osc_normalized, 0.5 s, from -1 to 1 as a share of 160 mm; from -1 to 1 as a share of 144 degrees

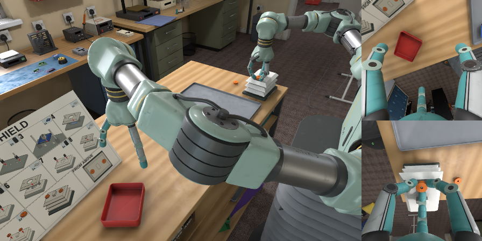R 457 -391 106, 0 0 -100, 77 -64 0, 22, tips 0 -19 147, 15 10 147, -17 12 147. L 579 328 221, 0 0 -100, 0 -100 0, 142, tips 0 82 147, 71 -41 147, -71 -41 147. Base. Camera 207 631 655, 45 -64 -62, -84 -54 -5

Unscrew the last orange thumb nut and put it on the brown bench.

[0.000, 0.000, 0.000, 0.000, 0.001, -0.433, 0.53, 0.000, -0.030, 0.001, 0.037, 0.020, 0.003, -0.024, 0.011, 0.003, -0.001, 0.002, 0.000, 0.000, 0.000, 0.000, -1.00, 0.000, 0.000, 0.000, 0.000, 0.000, 0.000, 0.000, 0.000, 0.000, 0.000, 0.000, 0.000]
